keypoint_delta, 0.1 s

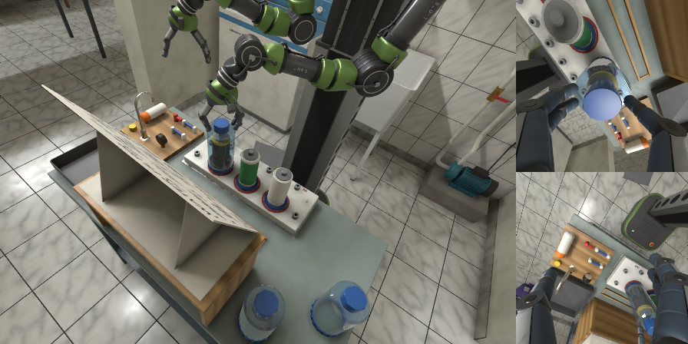R -196 445 888, 0 100 0, 100 0 1, 126, tips 0 -75 145, 12 74 146, -12 74 146. L -50 520 622, 1 100 0, -94 1 -34, 65, tips 0 40 145, 12 -42 147, -12 -41 147. Base. Camera 750, 9 76 65, 99 -12 0

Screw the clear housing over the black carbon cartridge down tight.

R500500500499500500499500500t500500500i500500500m500500500 L501495500504499495489500506t500501500i500503500m500501500 B500500500
